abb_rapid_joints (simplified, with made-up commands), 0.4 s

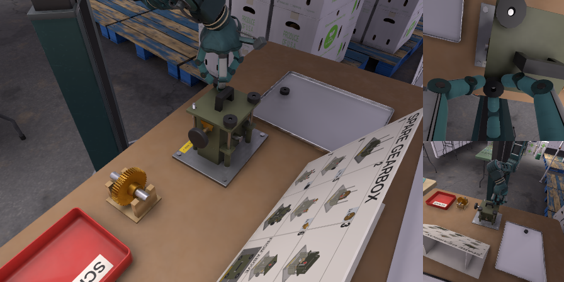R joints 69 7 101 42 -107 100, 263 -287 165, 0 0 -100, -91 -41 -1, 29, tips 0 -23 149, 20 11 151, -20 11 151. Torso joints 805. Base. Camera 120 -893 571, 14 69 -70, 98 -19 1
MoveAbsJ [69.5,7.4,101.1,42.3,-106.5,99.5], v10, fine, tool0;
g_MoveTo 28.9;
Set_thumb [0.0,-22.7,148.8];
Set_index [19.5,11.3,151.0];
Set_middle [-19.9,11.5,150.7];
Set_torso [804.8];
Set_base [0.0,0.0,0.0];

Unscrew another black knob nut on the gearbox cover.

MoveAbsJ [66.9,0.0,110.1,30.8,-84.5,131.3], v150, fine, tool0;
g_MoveTo 13.5;
Set_thumb [0.0,-21.7,148.8];
Set_index [17.4,10.2,149.9];
Set_middle [-15.7,8.4,148.6];
